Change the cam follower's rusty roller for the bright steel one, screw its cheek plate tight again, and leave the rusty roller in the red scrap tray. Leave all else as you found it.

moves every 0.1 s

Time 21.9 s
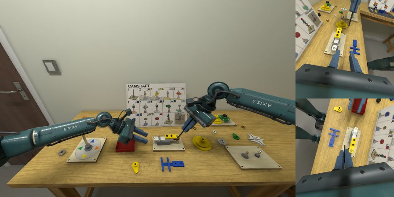C528 R545588336461592502457480588004e621544282 L503601336585553500500500400030e396565291

R497500504493512495500
R497501504493513496500
R496501504495513496500
R496500504497514496500
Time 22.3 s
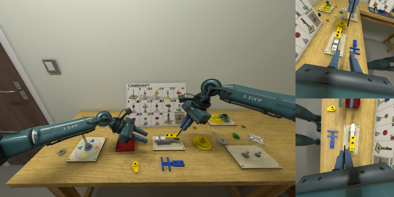C528 R544587338468595501474490596004e617541286 L503600336585553500500500400030e396564291

R496500505497514496500
R497501506497515497500
R496501506497515497500
R496500505498514496500
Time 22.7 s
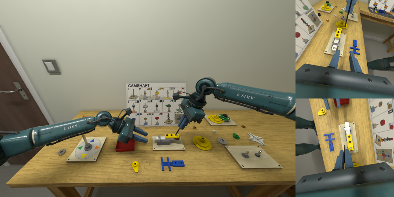C528 R542588341473596503497496600004e614539289 L503600336585553500500500400030e396564291

R496500505498514496500
R496500505497514496500
R495500505497514497500
R496500504498514497500
